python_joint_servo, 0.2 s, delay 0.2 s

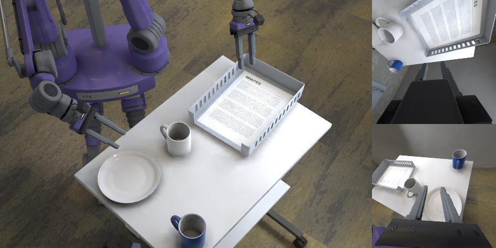R joints -6 0 96 50 64 121, 452 46 1002, 25 74 -63, 79 -53 -30, 34. L joints 60 -15 82 31 71 142, 260 465 1044, 43 3 -90, -41 90 -17, 34. Torso joints 208. Camera 1371 132 2225, -61 7 -79, 15 99 -2
right.servo_j([-0.113, 0.007, 1.672, 0.879, 1.112, 2.106])
right.gripper.move(0.034)
left.servo_j([1.042, -0.263, 1.435, 0.548, 1.238, 2.475])
left.gripper.move(0.034)
torso.move(0.208)

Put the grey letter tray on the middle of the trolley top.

right.servo_j([-0.438, 0.019, 1.633, 0.415, 1.007, 2.442])
left.servo_j([1.214, -0.218, 1.603, 0.511, 1.304, 2.425])
